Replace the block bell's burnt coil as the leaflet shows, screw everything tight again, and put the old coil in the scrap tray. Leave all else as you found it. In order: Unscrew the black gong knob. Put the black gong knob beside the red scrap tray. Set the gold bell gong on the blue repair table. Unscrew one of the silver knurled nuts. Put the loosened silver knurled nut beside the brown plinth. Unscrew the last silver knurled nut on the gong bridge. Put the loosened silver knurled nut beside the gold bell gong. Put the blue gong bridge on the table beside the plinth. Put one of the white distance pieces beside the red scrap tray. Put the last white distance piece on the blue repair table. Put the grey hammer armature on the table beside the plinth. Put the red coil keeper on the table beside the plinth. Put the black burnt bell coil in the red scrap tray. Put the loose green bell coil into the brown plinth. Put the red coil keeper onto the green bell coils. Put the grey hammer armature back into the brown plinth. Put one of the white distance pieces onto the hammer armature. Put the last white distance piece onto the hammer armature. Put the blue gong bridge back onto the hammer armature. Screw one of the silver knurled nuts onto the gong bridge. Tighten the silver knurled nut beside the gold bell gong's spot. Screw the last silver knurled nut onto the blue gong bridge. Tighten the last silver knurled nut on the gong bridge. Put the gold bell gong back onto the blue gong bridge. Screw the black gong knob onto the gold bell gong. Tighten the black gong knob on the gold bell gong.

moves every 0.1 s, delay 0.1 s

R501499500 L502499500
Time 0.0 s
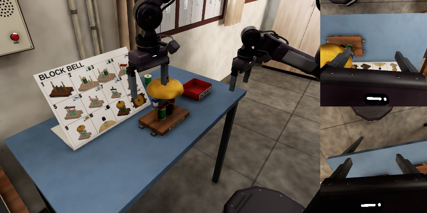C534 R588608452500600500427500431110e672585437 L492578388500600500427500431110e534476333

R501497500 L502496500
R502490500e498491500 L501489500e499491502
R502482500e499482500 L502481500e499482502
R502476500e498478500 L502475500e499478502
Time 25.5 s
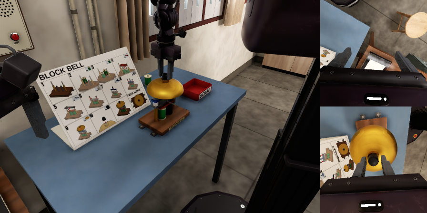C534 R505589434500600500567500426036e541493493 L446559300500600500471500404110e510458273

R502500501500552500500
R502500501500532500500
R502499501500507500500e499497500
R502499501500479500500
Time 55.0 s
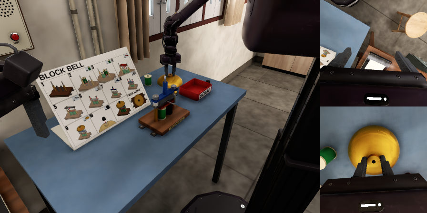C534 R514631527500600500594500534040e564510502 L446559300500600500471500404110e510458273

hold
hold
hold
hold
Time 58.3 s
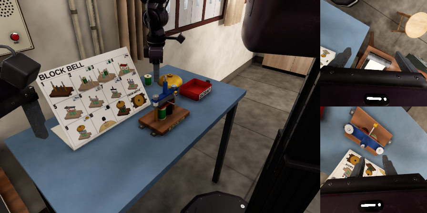C534 R496589427500600500495500400043e534492487 L446559300500600500471500404110e510457273

R500533492499517501500
R502525499499507501500
R502513502
hold
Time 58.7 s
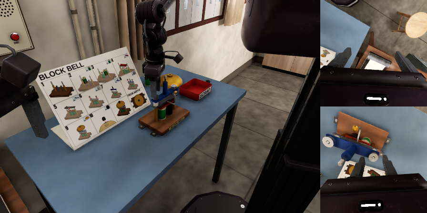C534 R496602423501600500474500403043e530502482 L446559300500600500471500404110e510457273

hold
hold
hold
hold
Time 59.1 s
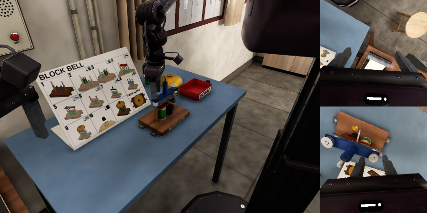C534 R496602423500600500474500403043e530502482 L446559300500600500471500404110e510457273

R501500502
hold
hold
R502499501
hold
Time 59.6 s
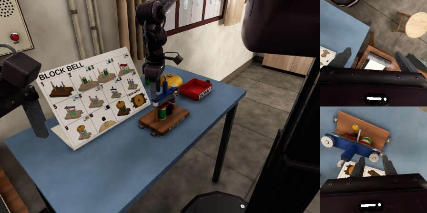C534 R496602424500600500474500403043e530502482 L446559300500600500471500404110e510457273

R501500501
R501505500
R501509500
R501509500
R501507500
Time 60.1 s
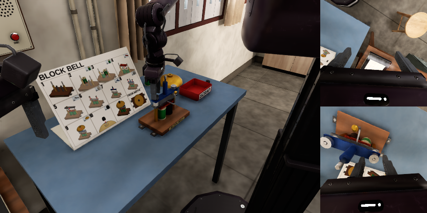C534 R496604424500600500474500403043e530504481 L446559300500600500471500404110e510457273

R502504500
hold
hold
R501500501500500500473
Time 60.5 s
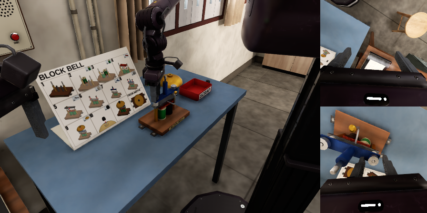C534 R496606423500600500474500403043e530505481 L446559300500600500471500404110e510457273

hold
hold
hold
hold
hold
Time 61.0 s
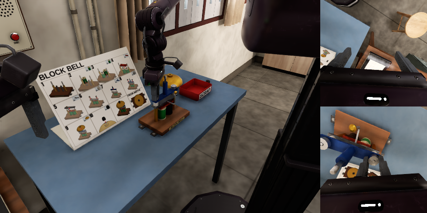C534 R496607424500600500474500403024e530505481 L446559300500600500471500404110e510457273

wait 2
R502499500500476500490
R502499500500452500500
R502499500500444500500
R502499500500444500500e493485495
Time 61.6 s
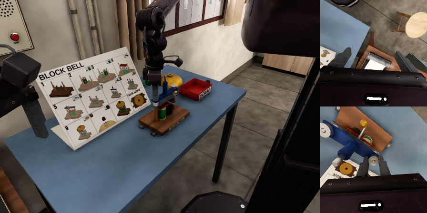C534 R496607424500600500510500400023e529503480 L446559300500600500471500404110e510457273

R502499501500443500500
R502499501500443500500
R502499501500443500500e493483493
R502499501500443500500
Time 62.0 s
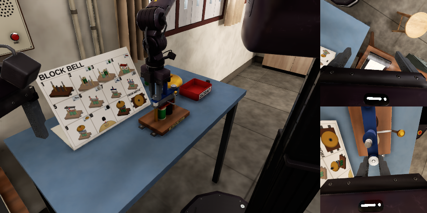C534 R496607423500600500582500443023e526497478 L446559300500600500471500404110e510457273

R501499501500444500500
R501499501500444500500e496494496
R501499501500443500500e499502499
R501499501500443500500
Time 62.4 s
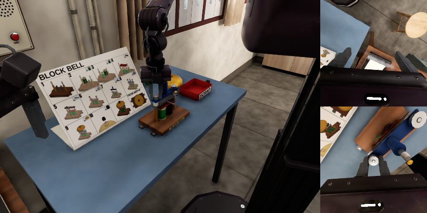C534 R496606423500600500597500525023e524492476 L446559300500600500471500404110e510457273

R501499501500443500500e498500498
R501499500500444500500e500504501
R500499500500444500500e498501499
R500499500500443500500e498501499
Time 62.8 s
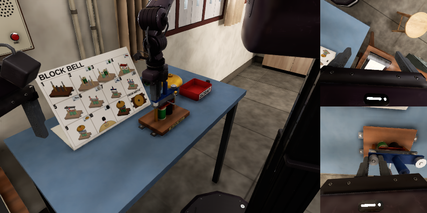C534 R496606424500600500544500590023e524492476 L446559300500600500471500404110e510458273

R500499500500443500500e498499499
R500500500500444501500e499500500
R500499500500443500500e499500500
R500499500500443500500e499500499 Le497501502
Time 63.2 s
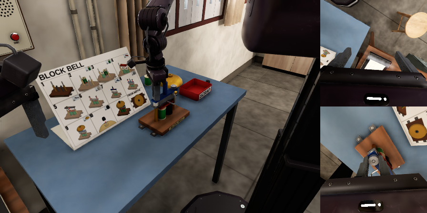C534 R496606424500600500460500592023e524492475 L446559300500600500471500404110e510457273

R501499500499443500500e499500500
R501499499499443500500e499499499
R501499499499443500500e499501499
R501500499499443500500e500502501
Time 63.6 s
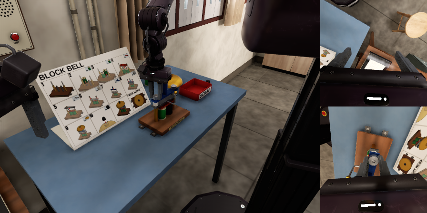C534 R496606424500600501404500529023e524491475 L446559300500600500471500404110e510458273

R501500499499444500500e499501499
R501500499500447500515
R501500499500462500513
R501500499499480500500
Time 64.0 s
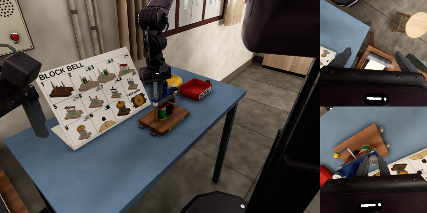C534 R496606424500600501415500448023e523490475 L446559300500600500471500404110e510458273

R501500499499492500500
hold
hold
hold
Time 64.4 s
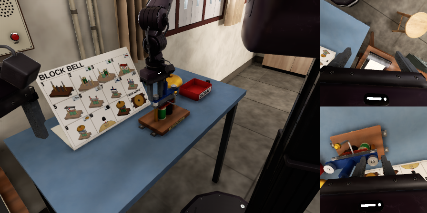C534 R495606423500600500426500433036e523489474 L446559300500600500471500404110e510458273

hold
R502499501500500500500
hold
hold
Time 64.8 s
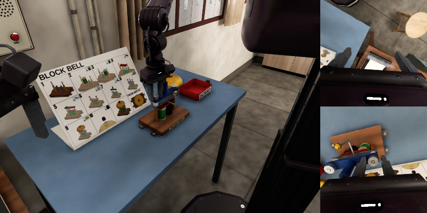C534 R496606423500600500426500433036e523489474 L446559300500600500471500404110e510458273

R502499501500525500500
R502499501500549500500
R502500502500557500500
R502500502500558500500
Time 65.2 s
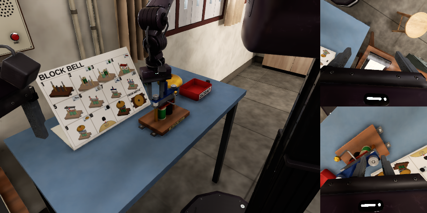C534 R496606423500600500403500474036e524492476 L446559300500600500471500404110e510458273

R502499501500558500500
R502499500500557500500
R501500500500558500500
R501500501500558500500
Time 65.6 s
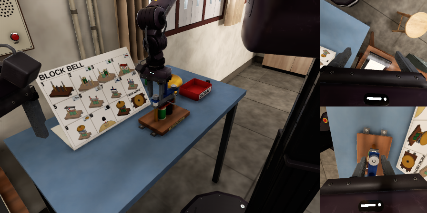C534 R496606424500600500419500558036e527499479 L446559300500600500471500404110e510458273

R501499501500558500500e504512502
R502499501500558500500
R501500501500558500500
R502500500500558500500
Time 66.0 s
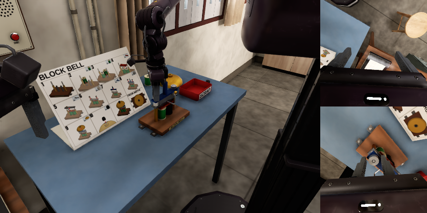C534 R496606424500600500494500600036e530505481 L446559300500600500471500404110e510458273

R502500500501558500500
R502500500500558500500e503510499
R501499500500558500500e499500499
R501499501500558500500
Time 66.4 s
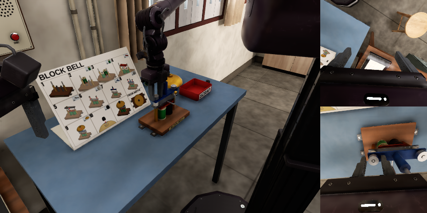C534 R496606423500600500573500568036e533511482 L446559300500600500471500404110e510458273

R501499501500557500500e499500499
R502500501500558500500e498499498
R501499500500558500500e498500498
R501499501500558500500e499500499
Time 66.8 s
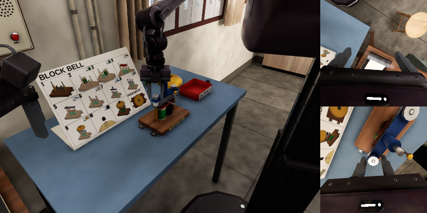C534 R496606423500600500599500486036e532511482 L446559300500600500471500404110e510458273

R501499501500558500500e498499498
R502500501500558500480e498499498
R501500501500558500500
R501499501500553500500e498499498
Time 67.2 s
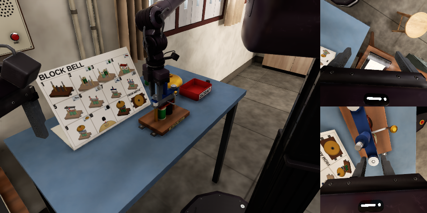C534 R496606424500600500552500415036e532510482 L446559300500600500471500404110e510458273

R502500501500533500500
R501499500500508500500
R501499501500477500500
R501499501500452500500e494488498
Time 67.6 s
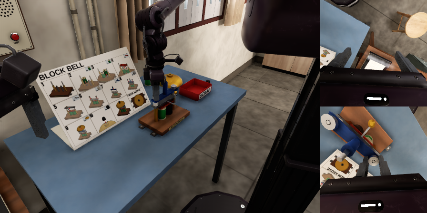C534 R496606424500600500521500402025e532510482 L446559300500600500471500404110e510458273

R501499500500443500500
R501499500500442500500e493485497
R501499500500441500500
R501499500500441500500
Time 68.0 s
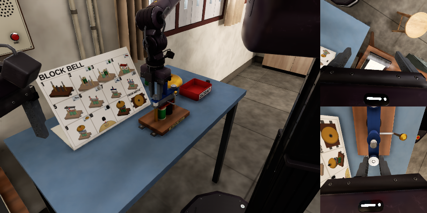C534 R496606424500600500587500452025e530505481 L446559300500600500471500404110e510458273

R501499500500441500500
R501499500500441500500
R502499500500441500500
R502499500500442500500
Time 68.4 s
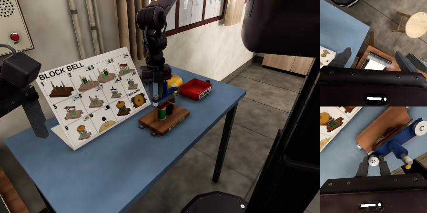C534 R496606424500600500592500539025e528500479 L446559300500600500471500404110e510458273

R502499500500442500500
R502499500500441500500e492483490
R502499501500441500500
R502499501500441500500e495492494
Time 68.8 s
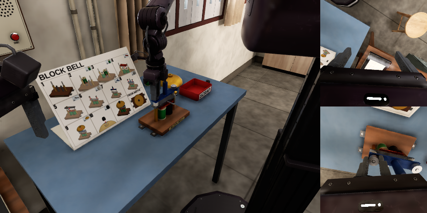C534 R496606424500600500528500596025e525493477 L446559300500600500471500404110e510457273

R502499501500441500500e499499499
R502499501500441500500e499503499
R502499501500441500500e499501499
R502499501500442500500e498502498
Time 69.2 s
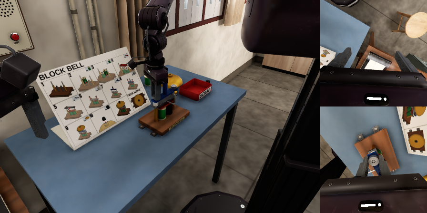C534 R496606424500600500442500582025e524491476 L446559300500600500471500404110e510458273

R502499501500442500500e498501497
R501499501500441500500e497498496
R501499501500441500500e498501498
R501499501500442500500e498500497
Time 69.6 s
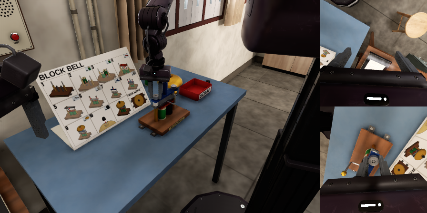C534 R496606423500600500400500506025e524491476 L446559300500600500471500404110e510457273

R501499501500442500500
R501499501500444500515
R501499501500461500511
R501499501500480500500
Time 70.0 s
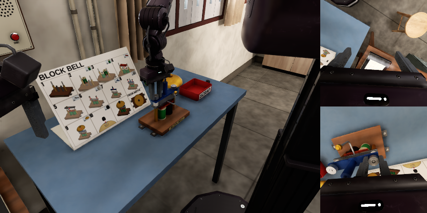C534 R496606423500600500428500430025e523488473 L446559300500600500471500404110e510458273

R501499501500492500500
hold
hold
hold
